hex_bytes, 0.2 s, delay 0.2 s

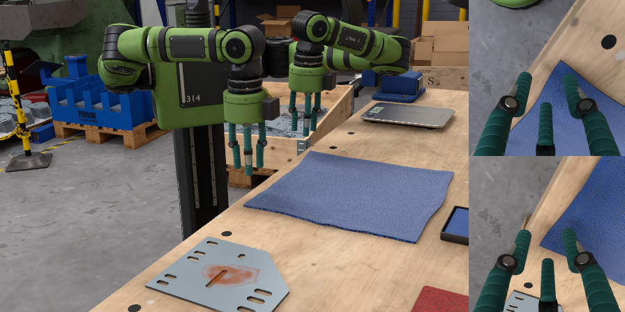R 8 391 1001, 0 100 0, 87 0 49, 37. L 142 395 1226, -6 100 1, 86 4 50, 37. Camera 1342, -2 35 94, 100 5 0

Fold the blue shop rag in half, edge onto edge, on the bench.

800800800800800800A448017F77FF7EA7F1801A39
